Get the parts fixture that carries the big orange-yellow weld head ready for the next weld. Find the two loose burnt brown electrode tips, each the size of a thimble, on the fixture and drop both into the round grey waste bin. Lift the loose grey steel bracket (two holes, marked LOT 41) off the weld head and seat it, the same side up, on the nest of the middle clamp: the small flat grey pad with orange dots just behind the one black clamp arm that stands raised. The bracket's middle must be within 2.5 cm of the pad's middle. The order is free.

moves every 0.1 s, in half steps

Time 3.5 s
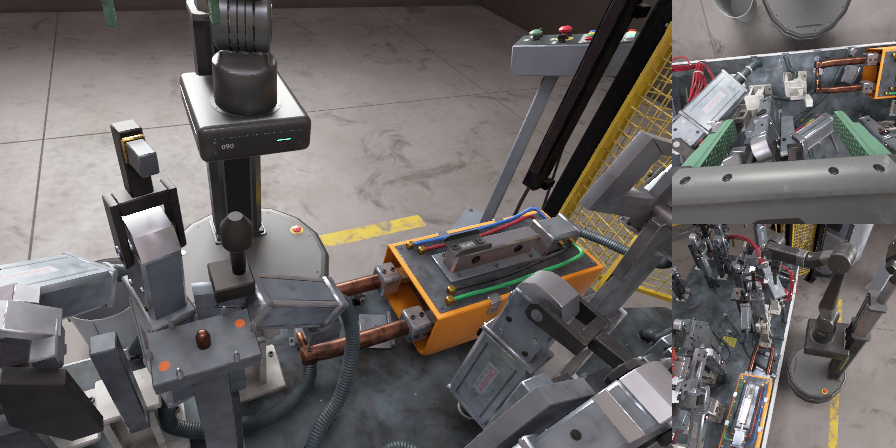C542 R452553394500600500593500538110e461473484

R500500502500500500460
R512502491502498500460
R529508475506494501460
R547516454511492502500
R561520437513492501460
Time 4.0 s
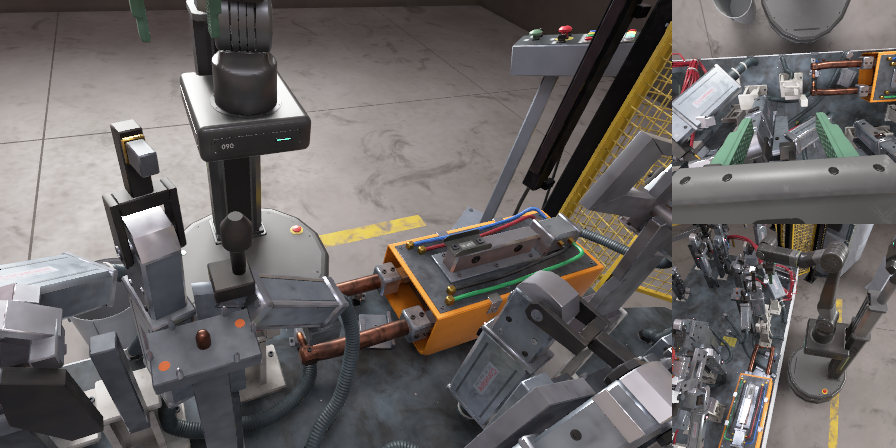C542 R459555387499600506591498542067e462474476

R569522425511492502460
R569526417511494504472
R566528411507498503500
R559532407504502501500
R548534403500508502500
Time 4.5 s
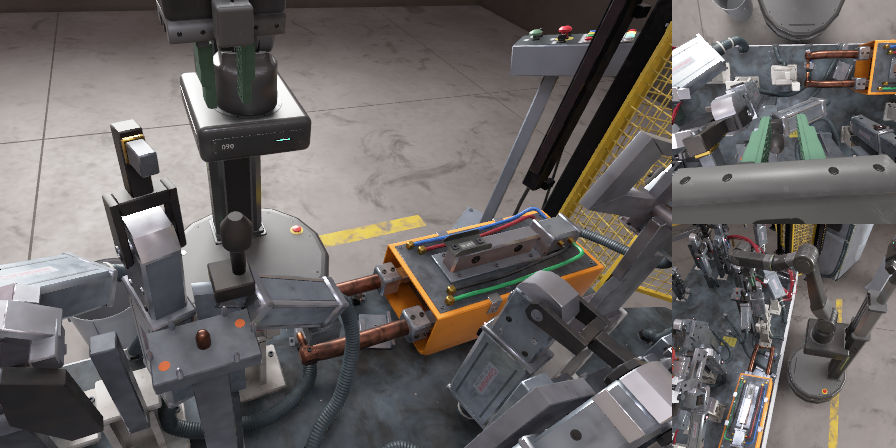C542 R477563362496599514590497543028e471483447

R535542400498512500500
R520546399494514499500
R504550399489520498500
R488552400487524499500
R473554401487524499500
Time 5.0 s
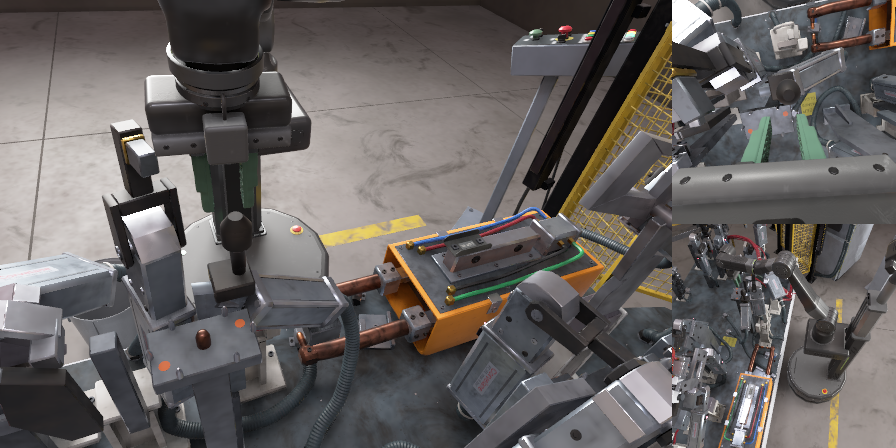C542 R479577334498600508596500527028e476499422

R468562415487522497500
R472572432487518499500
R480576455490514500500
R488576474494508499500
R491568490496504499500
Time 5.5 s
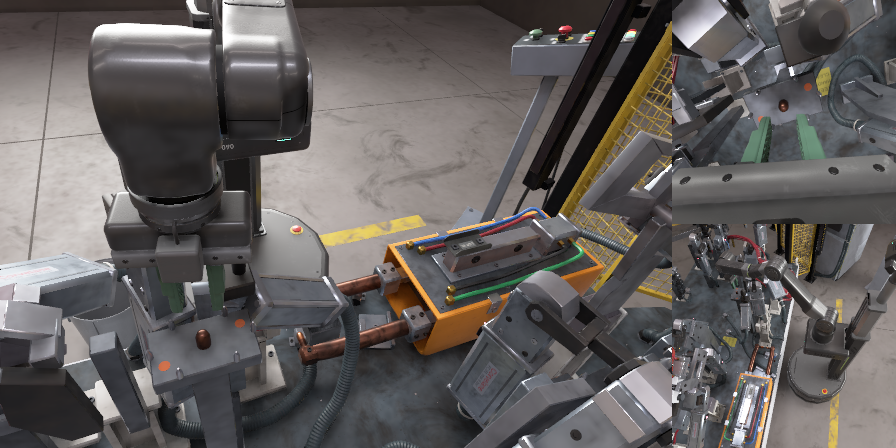C542 R474598319500600501599500515028e475512409

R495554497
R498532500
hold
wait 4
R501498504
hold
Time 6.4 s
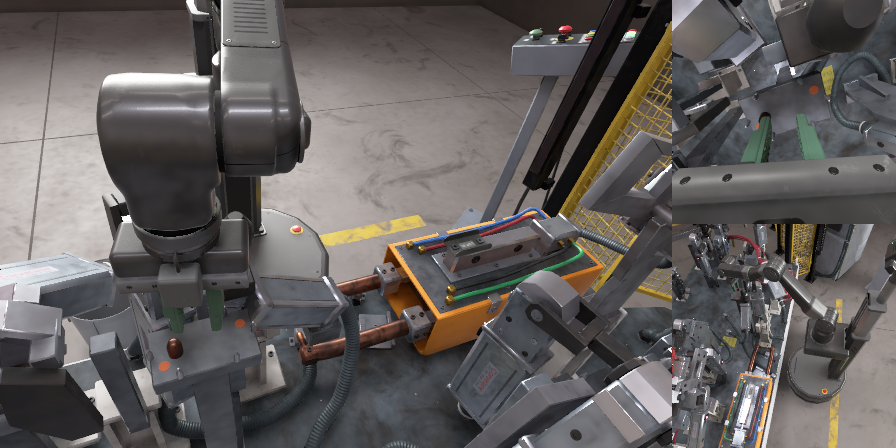C542 R473604319500600500599500514028e475514407

R501496504
hold
hold
R496500501500510500500
R493500497500520500500
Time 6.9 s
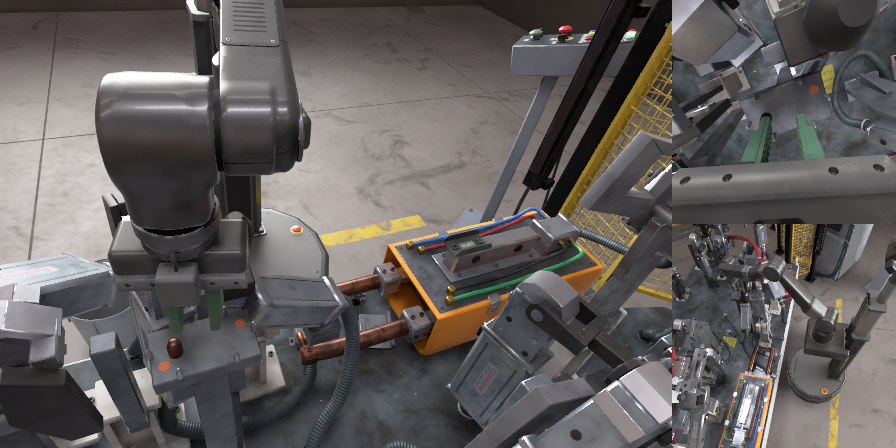C542 R473603319500600501600500509028e475514407

R489500496498530500500
R487500495498538500500
R485500495500542498500
R485502495500544498500
R487504495500540500500
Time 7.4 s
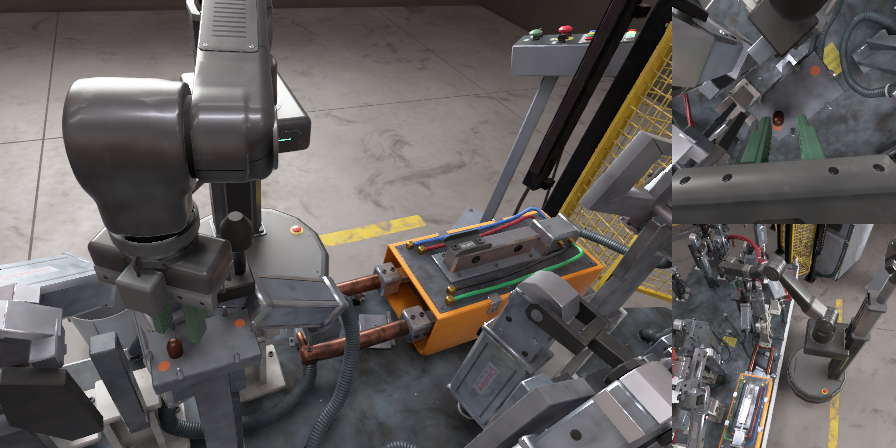C542 R469604317501600500597499476028e473515405

R489510496500532500500
R493522497500520500500
R498530498500508500500
R500532500498502500500
R500528500498500500472
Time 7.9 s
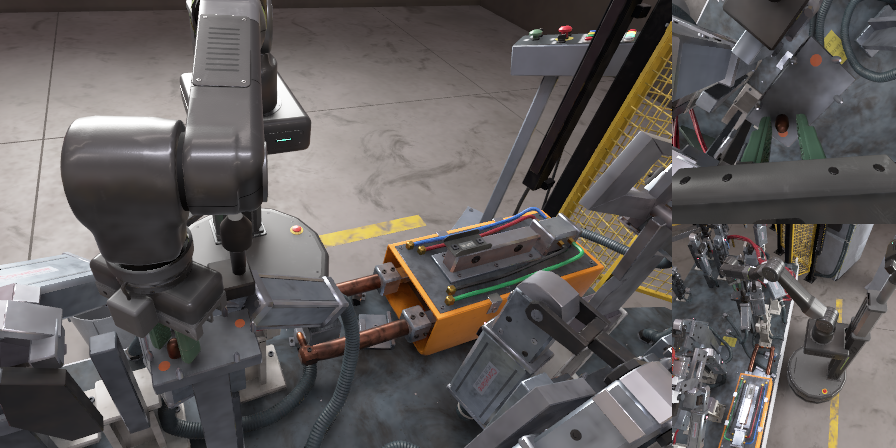C542 R468612316500600500592500460028e472519403

R500514502
R500502502500500500500
hold
hold
hold
R500496502
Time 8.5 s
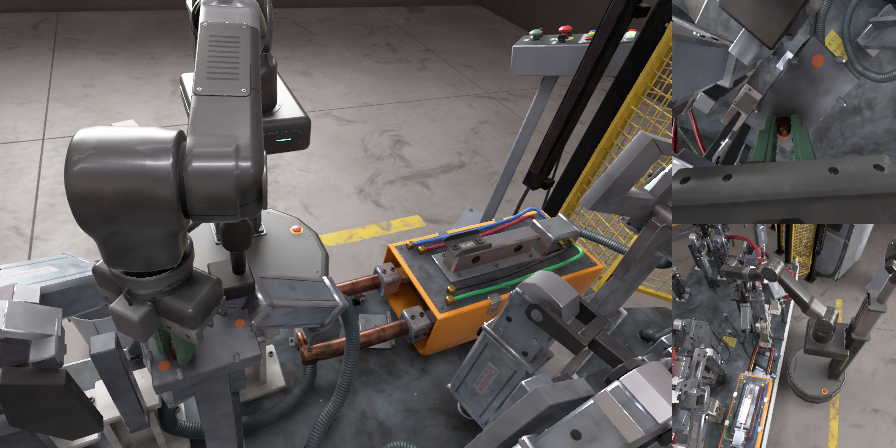C542 R468613316500600500592500460015e472519402

R500482502
R501466504
R501450504
R501444504
R501452504
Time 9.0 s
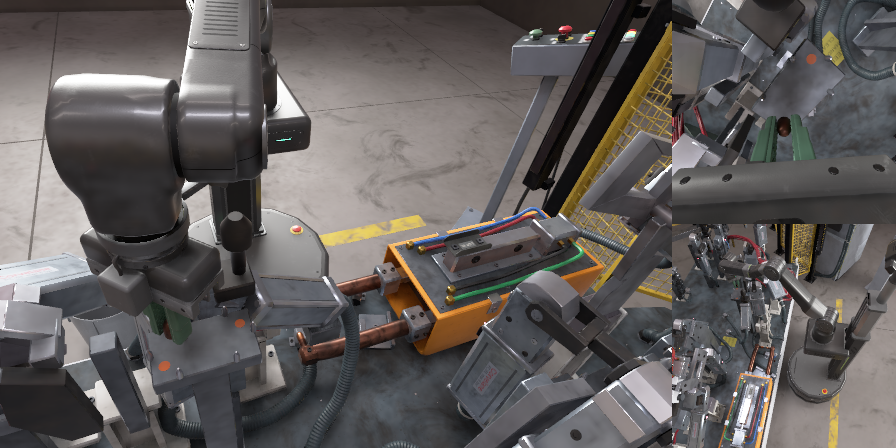C542 R468602316500600500592500460015e472516405

R500466502
R500482502
hold
hold
R501472504
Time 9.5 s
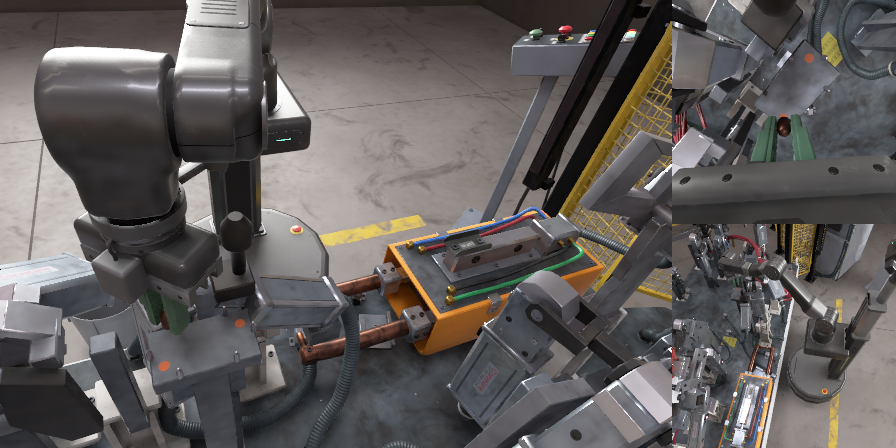C542 R468599316500600500592500460015e472515406

R501442506
R504408509500498502500
R509388512503494503500
R520380518501490504500
R533384527499486504500
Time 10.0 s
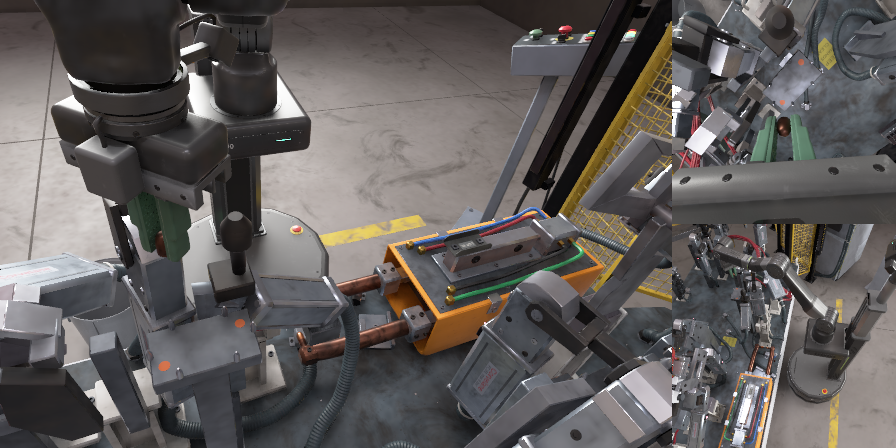C542 R471571319498600500594502465015e473509411

R546396541499478506500
R555410551500472510500
R563430561499466513500
R565452571500460516500
R545484580504456519500
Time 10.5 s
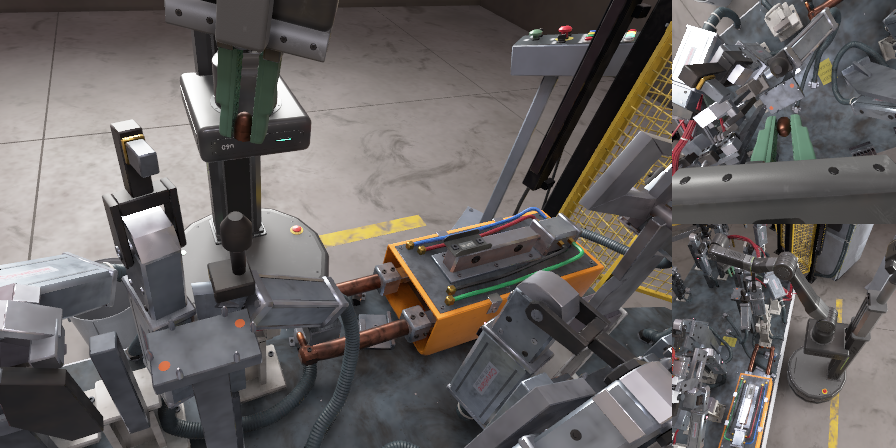C542 R487552335486599497599514496015e480496426

R517512582509456523500
R492532580514456524500
R476542575516458525500
R465552574518460525500
R457558573520460524500
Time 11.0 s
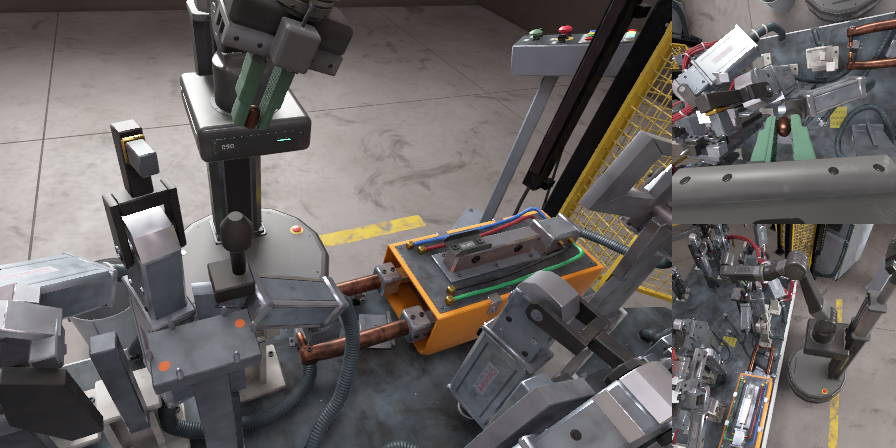C542 R483562354467594500589531535015e481487441

R450564569522460524500
R449566565524460523500
R447568563525462521500
R445568564527462520500
R440572563531464518500
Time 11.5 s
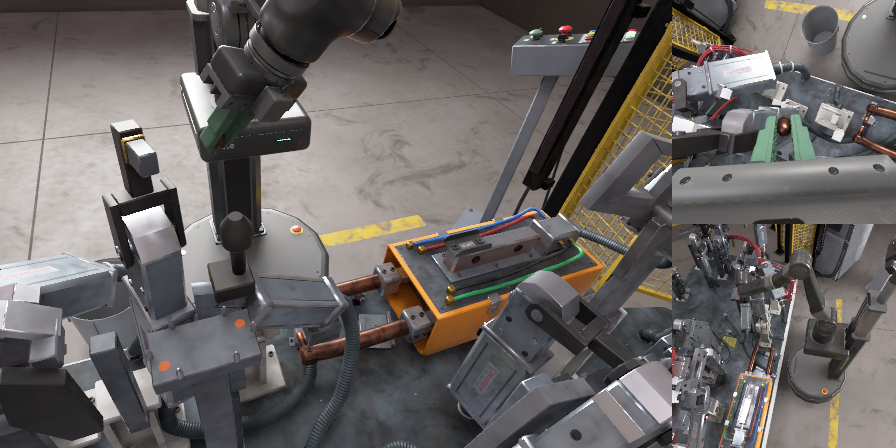C542 R467583374445583505557533575015e481485446

R438578561533464517500
R434578562534466515500
R434578562536468512500
R436578560539468510500
R435578558541470509500
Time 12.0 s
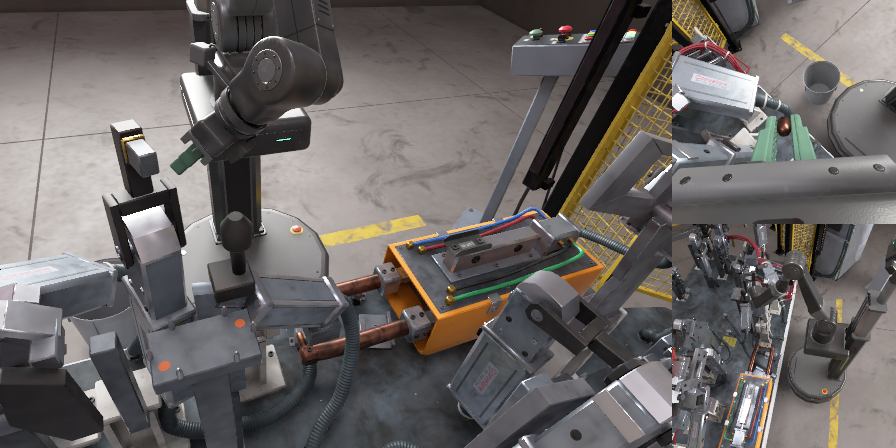C542 R449605390432572513527507596015e481489438

R432580561543472507500
R430584561544474502500
R428584562543478498500
R427582560542482495500
R429582559541484491500
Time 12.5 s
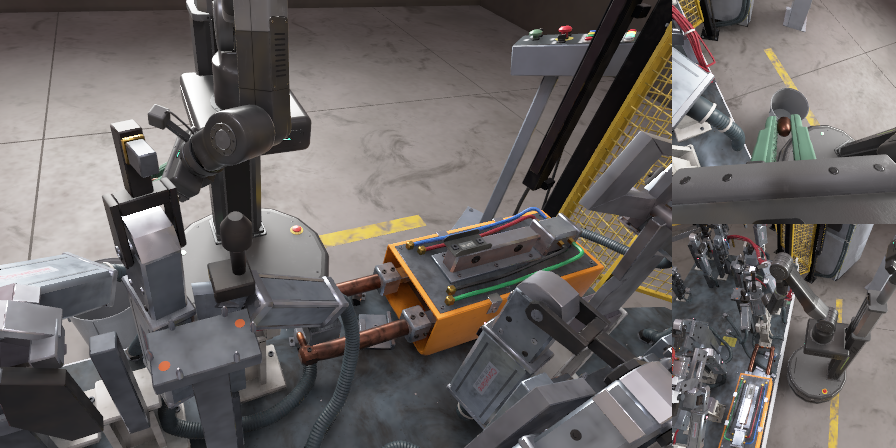C542 R429628406429565527505467594015e478502419

R431584557540488487500
R432584554535492484500
R432584552532494480500
R434586554527498475500
R439588555523502474500
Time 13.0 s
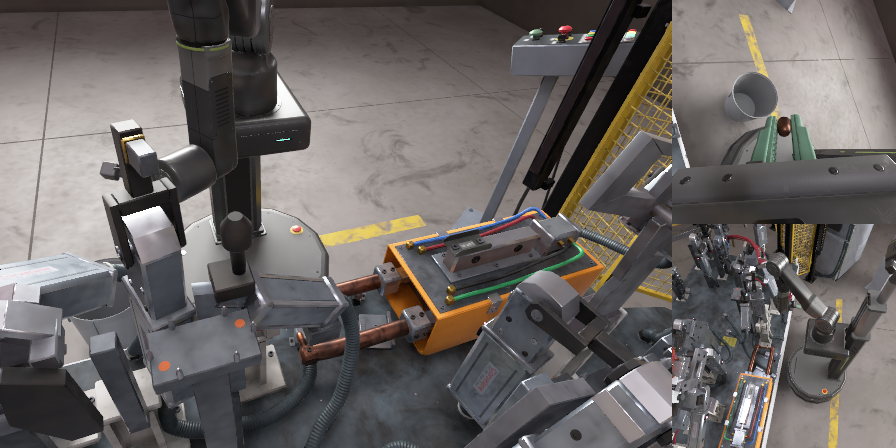C542 R412650420437565542492441580015e459522400

R439586555517502474500
R437586555512504473500
R437586555508506472500
R438588551504508472500
R435588550500508473500
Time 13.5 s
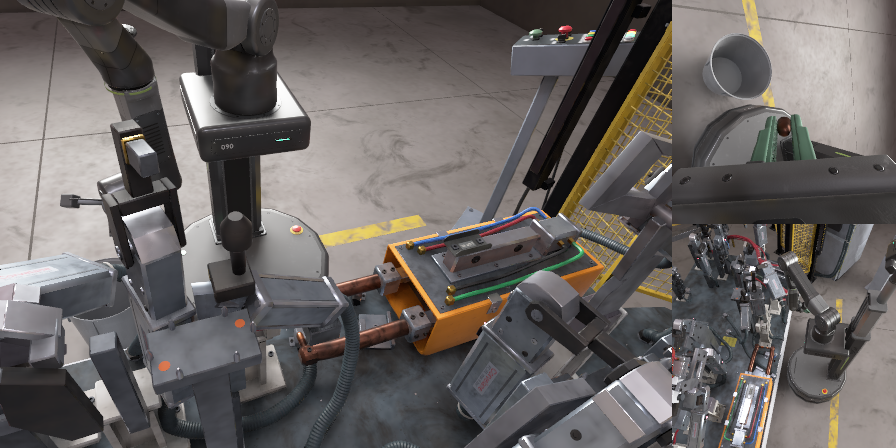C542 R393678436461575554478436574015e424542396

R433590550496508474500
R433590548490506476500
R435590546489506478500
R435592546487506480500
R434594544484504483500
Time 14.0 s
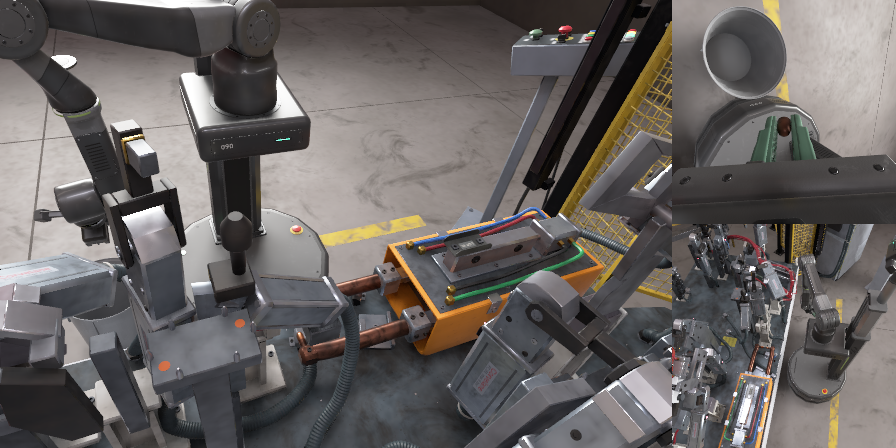C542 R374704449482586548470448580015e388561412

R435594539482500486500
R438596535483500488500
R446600531484498491500
R453602527487498495500
R460608521489498496500
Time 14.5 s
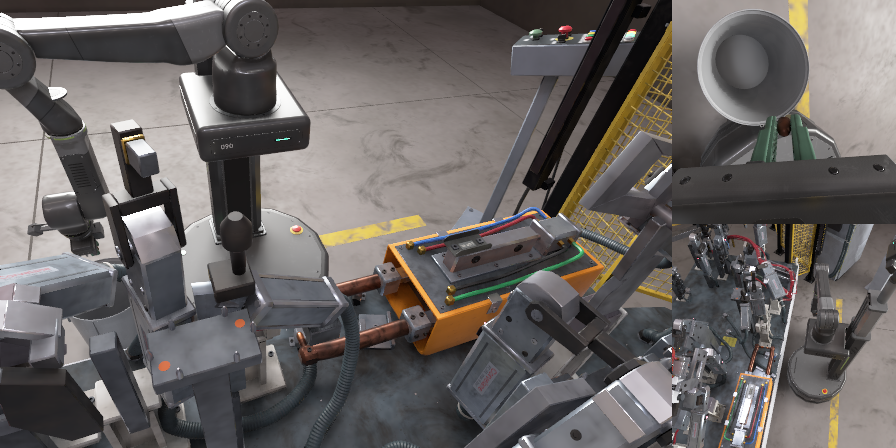C542 R359732458491593536465464586015e368584433

R465614516491498498500
R476614512494498499500
R489606505496498501500
R496582501497498503500
R498554498498500502514
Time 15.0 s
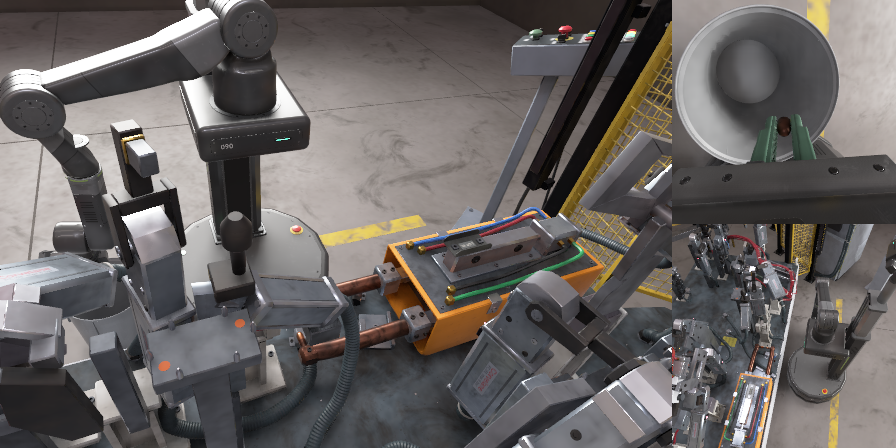C542 R355758461491595531463468587015e369612441

R500526500
hold
R500498498
hold
hold
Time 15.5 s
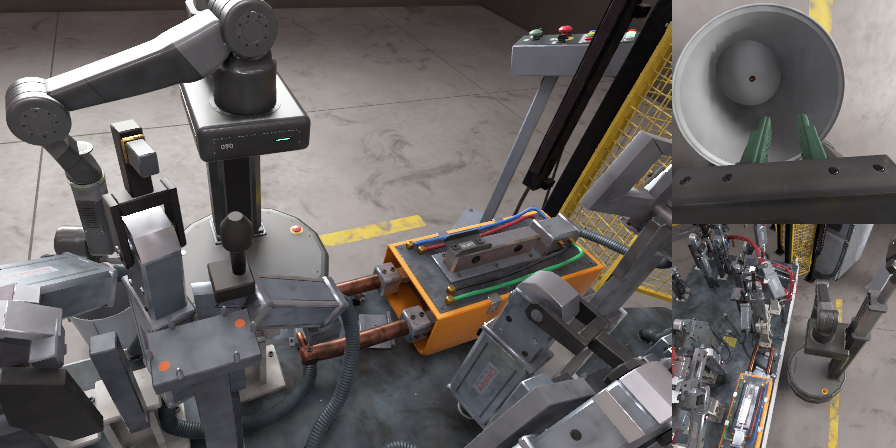C542 R354761460491595531464468587029e370616441

hold
hold
hold
hold
R502500500
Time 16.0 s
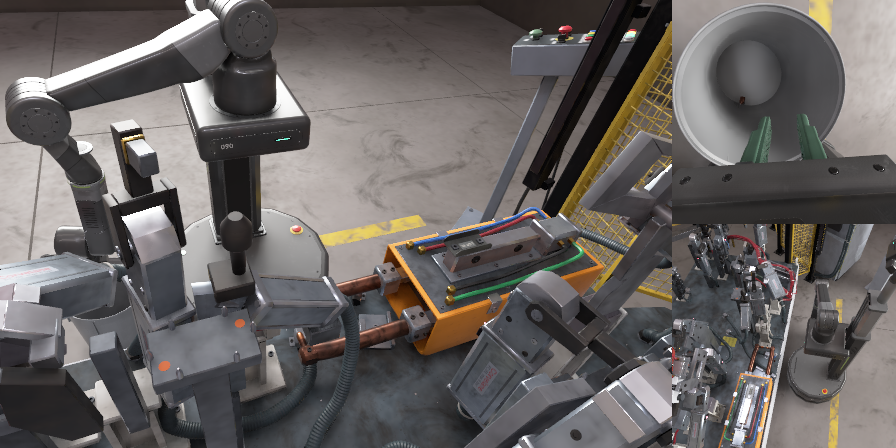C542 R354761460491595531464468587029e370616441

hold
hold
hold
hold
hold
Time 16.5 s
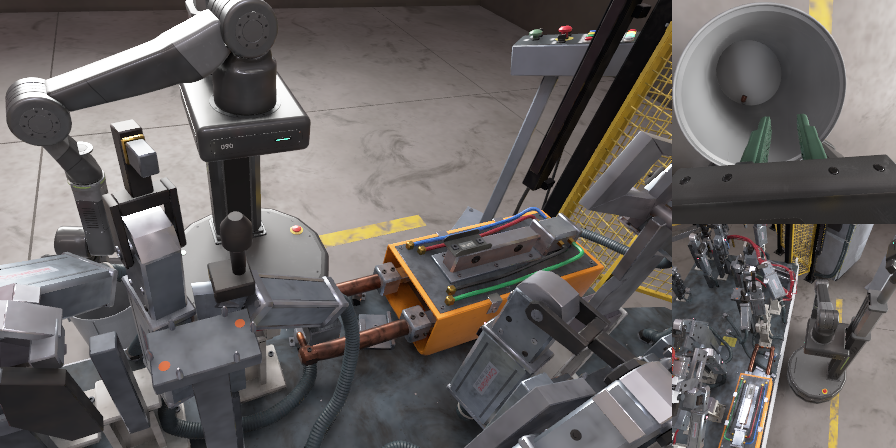C542 R354762460491595531464468587029e370616441

hold
hold
R502494500
R506474499500498502500
R514450497504498501500
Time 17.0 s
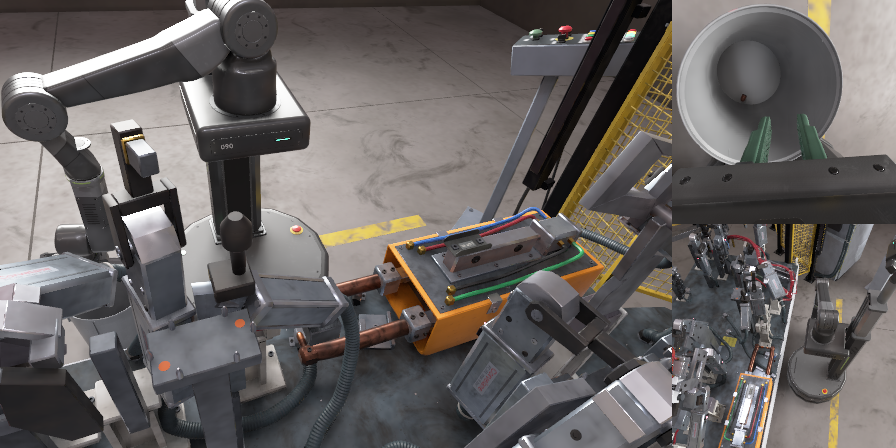C542 R355758460490594532463467587029e369614441

R535432490513494503500
R559426480521488510500
R578440472526480517500
R589460465528474522500
R592470463525468527500
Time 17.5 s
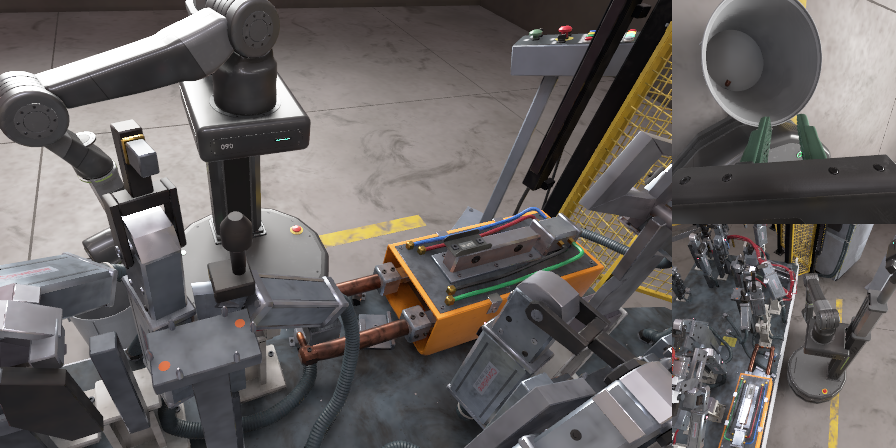C542 R374742452470583547456444570029e380603421

R590472463519464529500
R588474464509460529500
R586476462502458526500
R588478462495458524500
R590478463490456521500
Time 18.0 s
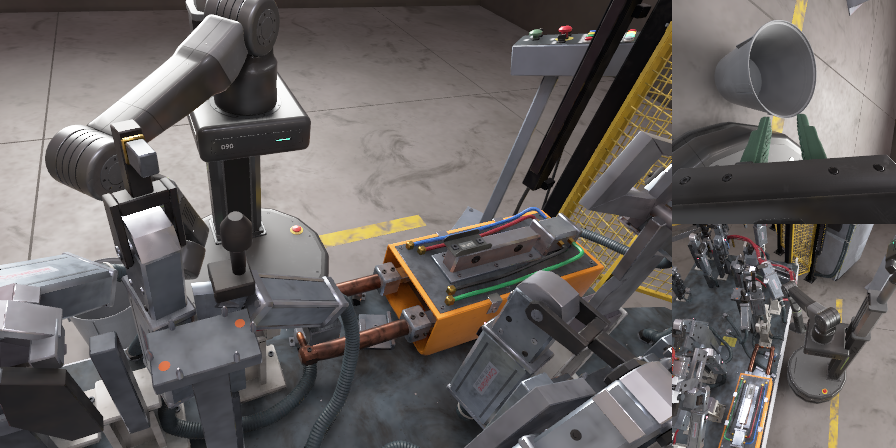C542 R398735442434569531450429550029e415610397

R588480464485456516500
R589482465482456512500
R591480467477456507500
R595478466474458502500
R599478465472460494500
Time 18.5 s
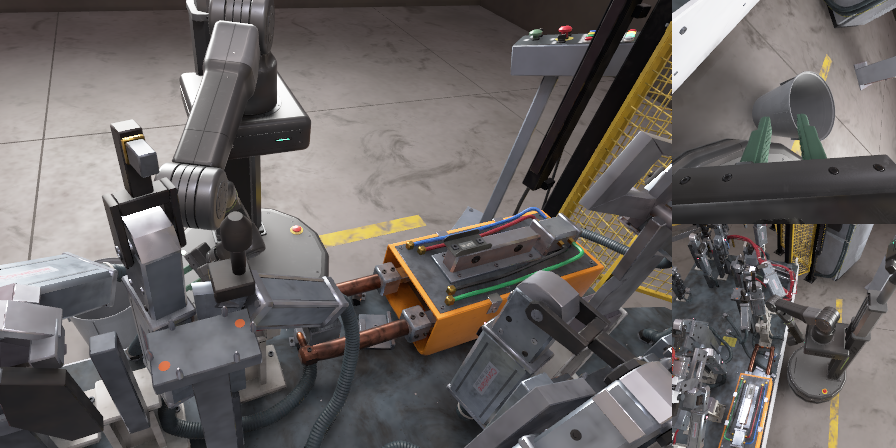C542 R424729431425565487436434540029e454617388

R604480468473460490500
R606480472474460485500
R611480475473462480500
R617482482476464475500
R623482488479464472500
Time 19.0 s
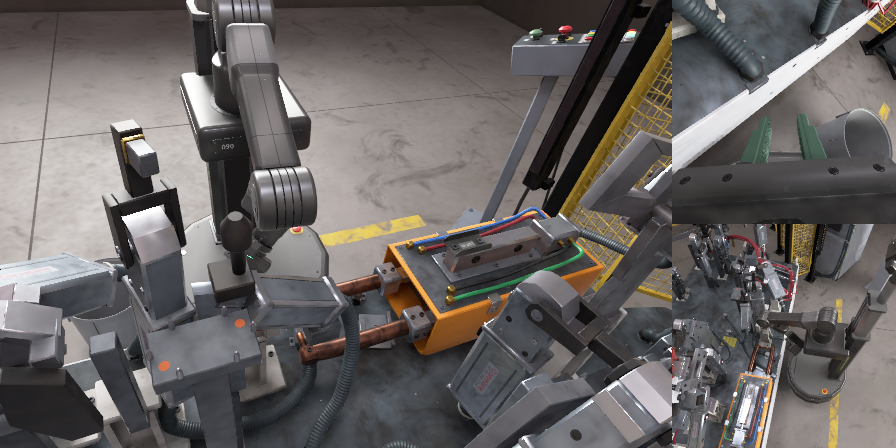C542 R451725425446568450416454529029e490618393

R626480496483464471500
R626478504487466470500
R625478517492464473500
R625478525498462480500
R624480531503460487500
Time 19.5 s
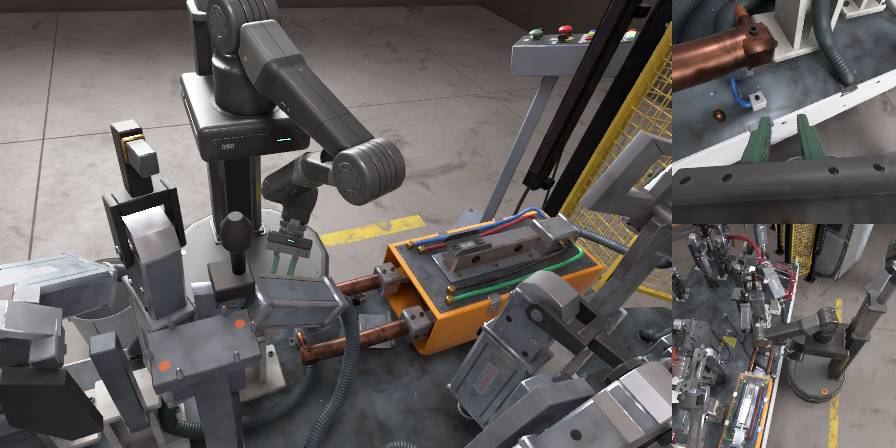C542 R486719428484571431402478500029e526613411

R617488529506460490500
R590516506505468495500
R561542478503480497500
R533546466503488497500
R513534466
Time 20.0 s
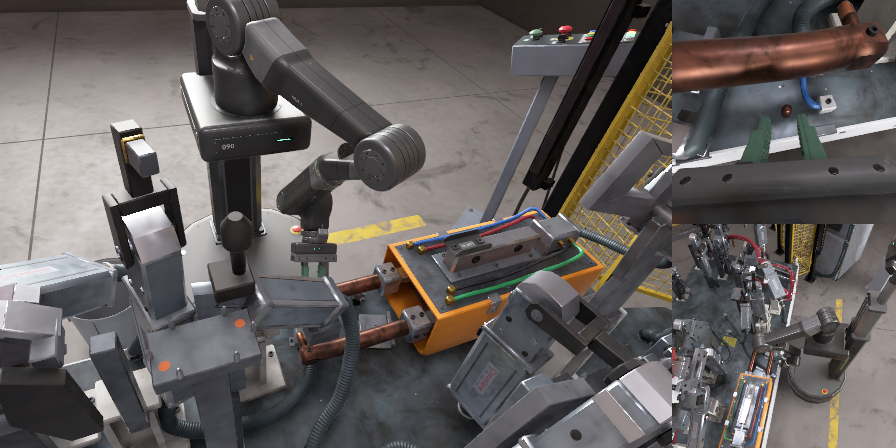C542 R508725426505574433405484475029e535610418

R501518479500498500500
hold
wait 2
R500498500
R500500500
R494510491500500498500
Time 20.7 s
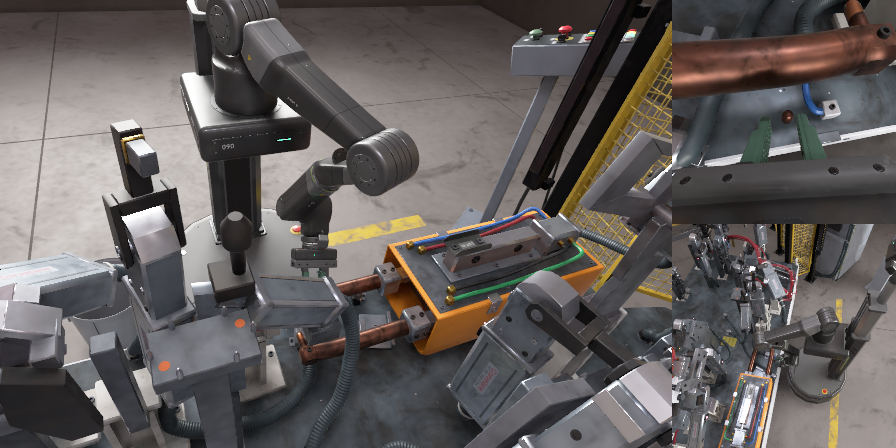C542 R509727425505574433405483474029e532611415

R489522480
R494524475
R499520478
R499512488
hold
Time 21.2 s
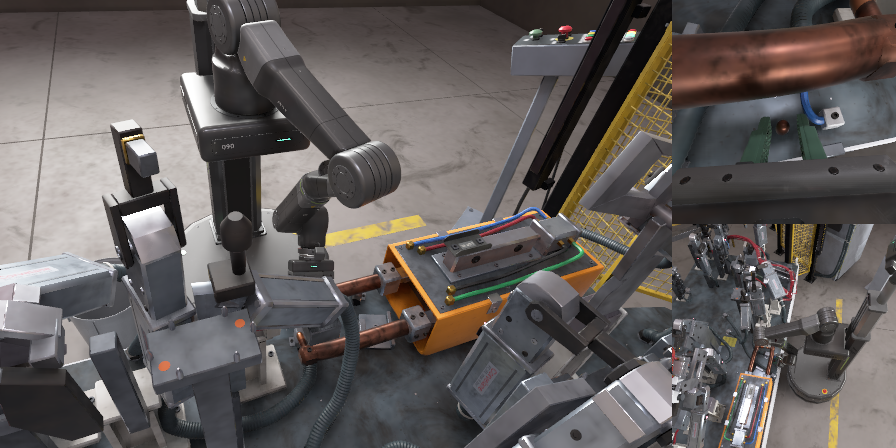C542 R507732419506574433405484474029e524614409

hold
R500498502500502498471
hold
R500500500500500500500
hold
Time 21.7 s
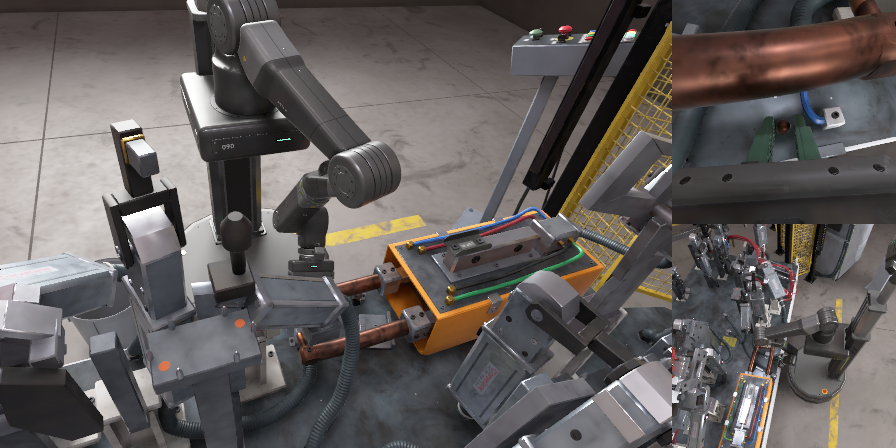C542 R508732419506574433404485475016e524614410

hold
R498500500
R498498502
R496488511
R497476521
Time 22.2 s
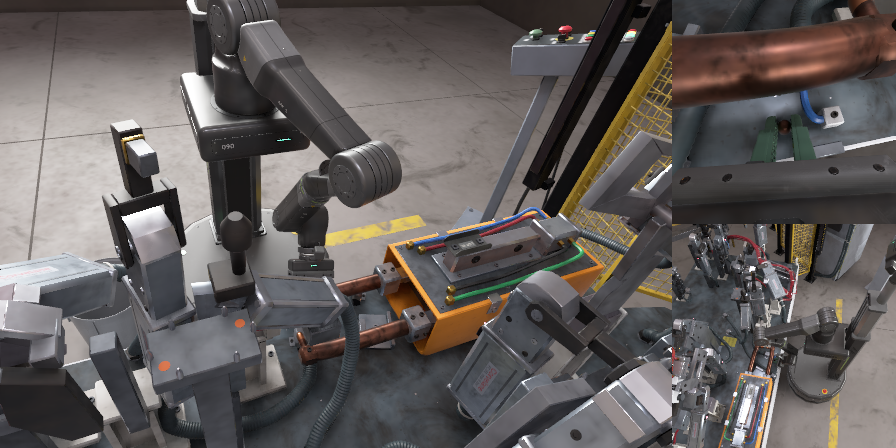C542 R507731420506574433404485475015e525614410

R495464532
R493458534
R496464528
R497476521
R498488511
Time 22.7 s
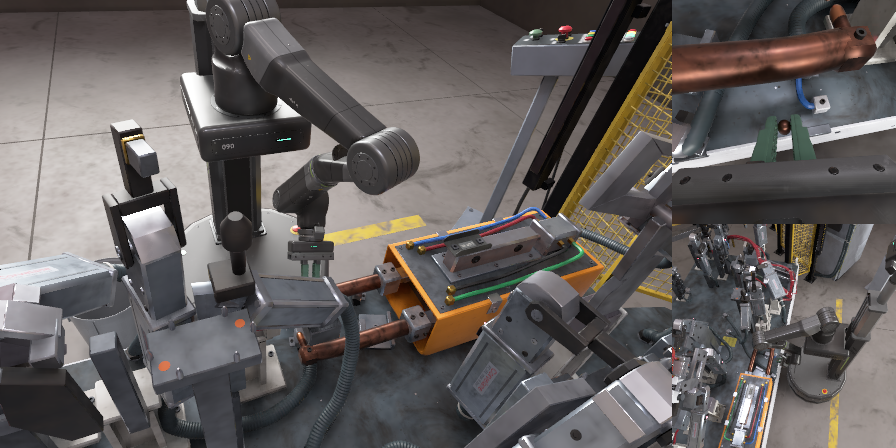C542 R506722428506574433404485475015e533610416

hold
R498498500
hold
R498496502
R491480512500504502500
R475462518503508503500
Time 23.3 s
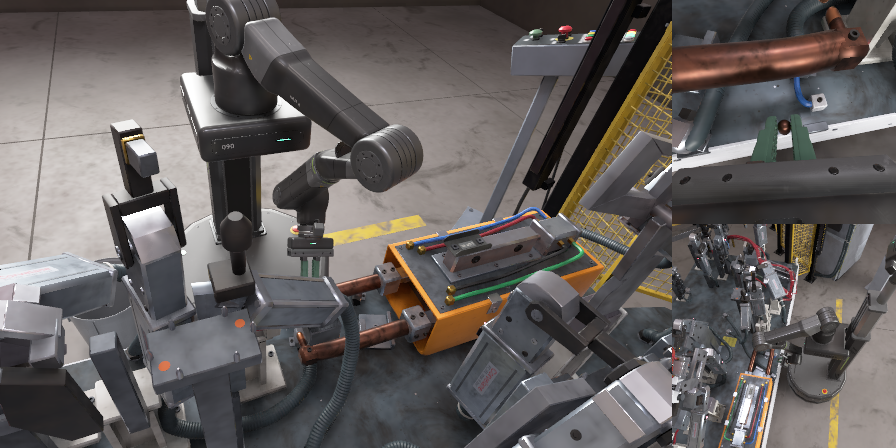C542 R506721429505574433404484475015e535609417

R444450507508520506500
R413444489510534510500
R395446479511540512500
R388452476511542514500
R381458482514544515500
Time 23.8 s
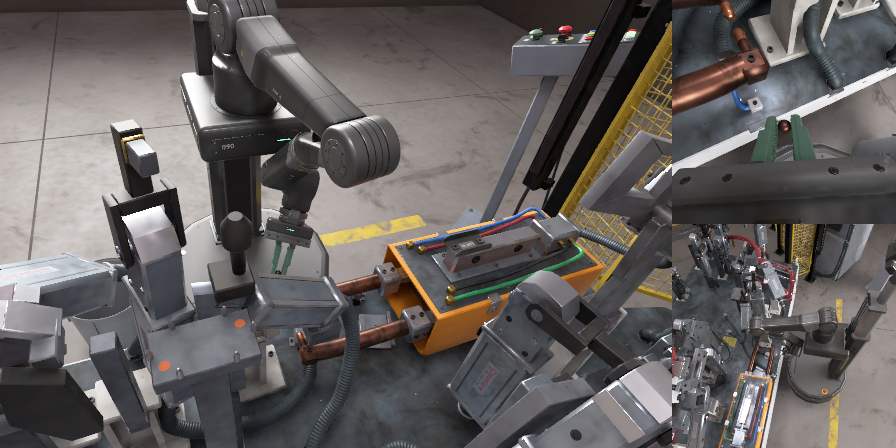C542 R485707427482579441403478499015e516596399

R376462487514544517500
R375470492516542517500
R376478495519540518500
R375488502520540518500
R377496510522540515500
